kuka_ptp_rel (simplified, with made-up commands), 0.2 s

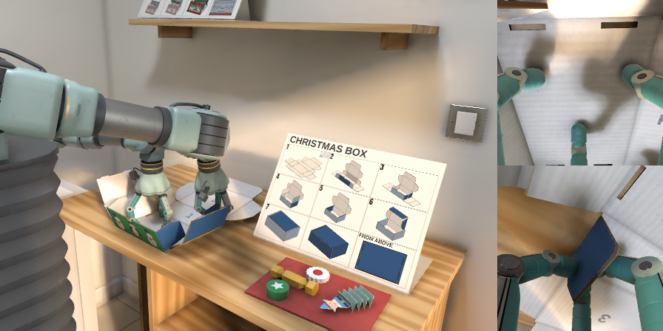R joints 74 16 -95 66 93 -81 -14, 625 -99 40, 20 0 -98, -2 100 0, 0, tips 0 -10 132, 6 5 133, -5 5 132. L joints 58 13 -74 79 94 -111 -53, 513 36 16, 0 0 -100, 87 48 0, 81, tips 0 54 146, 40 -23 145, -39 -24 145. Torso joints 433. Base. Camera -151 -862 540, 73 61 -31, 65 -76 3

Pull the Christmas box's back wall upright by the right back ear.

R: PTP_REL {A1 0.32, A2 3.87, A3 -1.73, A4 11.51, A5 -8.09, A6 0.53, A7 9.97}
R: GRIP(18.0)
L: PTP_REL {A1 -0.02, A2 0.09, A3 0.01, A4 0.12, A5 0.00, A6 0.01, A7 0.01}
L: GRIP(92.4)
